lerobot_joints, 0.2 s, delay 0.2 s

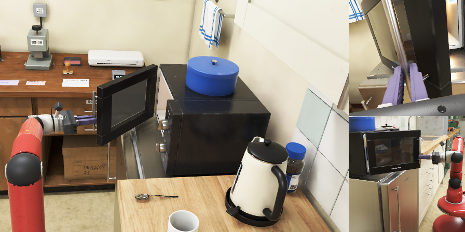R joints -30 1 18 104 -93 82 -75, 509 170 954, 84 -54 0, -54 -84 0, 11. Torso joints 195. Camera -430 -747 1698, 76 44 -47, 55 -83 10
{"j1.pos": -30.0, "j2.pos": 1.5, "j3.pos": 18.2, "j4.pos": 103.6, "j5.pos": -92.6, "j6.pos": 81.6, "j7.pos": -74.7, "grip.pos": 10, "t1.pos": 194.6}

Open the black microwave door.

{"j1.pos": -38.2, "j2.pos": 16.4, "j3.pos": 18.7, "j4.pos": 85.5, "j5.pos": -95.4, "j6.pos": 88.8, "j7.pos": -79.0, "grip.pos": 0, "t1.pos": 195.5}
